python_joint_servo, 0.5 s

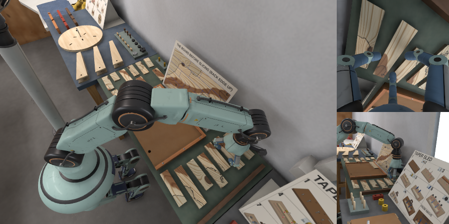R joints 27 34 66 7 69 144, 536 -259 25, 1 2 -100, -99 -13 -1, 58, tips 0 -37 139, 32 18 138, -33 19 139. Torso joints 139. Base. Camera 208 -352 693, 23 49 -84, 90 -44 0
arm.servo_j([0.463, 0.596, 1.157, 0.120, 1.204, 2.514])
arm.gripper.move(0.058)
arm.move_thumb(0.000, -0.037, 0.139)
arm.move_index(0.032, 0.018, 0.138)
arm.move_middle(-0.033, 0.019, 0.139)
torso.move(0.139)
base.move(0.000, 0.000, 0.000)

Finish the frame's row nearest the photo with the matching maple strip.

arm.servo_j([0.456, 0.595, 1.176, 0.107, 1.176, 2.518])
arm.gripper.move(0.059)
arm.move_thumb(0.000, -0.036, 0.139)
